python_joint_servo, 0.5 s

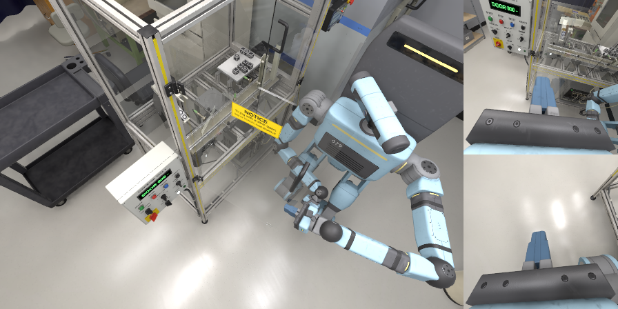R joints 8 11 -71 108 150 89 74, 355 19 752, 68 -6 -73, -8 -100 0, 0. L joints 96 30 -85 99 -55 27 -30, 599 -50 1276, 12 -95 -29, -99 -13 0, 0. Torso joints 324. Camera 972 -37 2255, -36 -31 -88, -68 74 2
right.servo_j([0.140, 0.196, -1.231, 1.887, 2.613, 1.555, 1.289])
right.gripper.move(0.000)
left.servo_j([1.667, 0.529, -1.486, 1.735, -0.965, 0.465, -0.522])
left.gripper.move(0.000)
torso.move(0.324)

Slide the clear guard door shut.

left.servo_j([1.740, 0.533, -1.550, 1.847, -0.979, 0.423, -0.445])
